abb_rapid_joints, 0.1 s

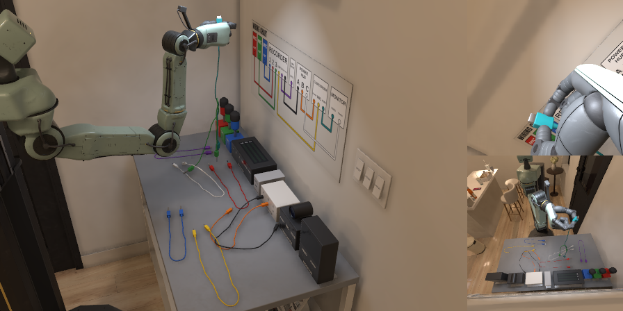R joints -32 65 107 16 -87 90, 624 462 1482, 10 99 -3, 99 -10 -7, 6, tips 22 38 128, 24 73 131, 8 54 76, -13 51 67. Torso joints 566. Base. Camera 612 -1149 1894, 3 85 -52, 100 -4 -1
MoveAbsJ [-31.7,65.3,107.4,15.7,-86.9,90.3], vmax, fine, tool0;
g_MoveTo 6.4;
Set_thumb [22.3,37.8,128.3];
Set_index [24.2,72.5,130.7];
Set_middle [8.3,54.1,75.5];
Set_ring [-13.4,51.1,67.0];
Set_torso [565.9];
Set_base [0.0,0.0,0.0];

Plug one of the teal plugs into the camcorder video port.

MoveAbsJ [-31.7,65.3,107.6,15.6,-87.0,90.3], vmax, fine, tool0;
g_MoveTo 0.0;
Set_thumb [23.2,47.4,124.7];
Set_index [26.1,61.6,125.3];
Set_middle [8.3,53.3,76.0];
Set_ring [-13.4,51.2,66.9];
Set_base [0.1,0.0,0.0];
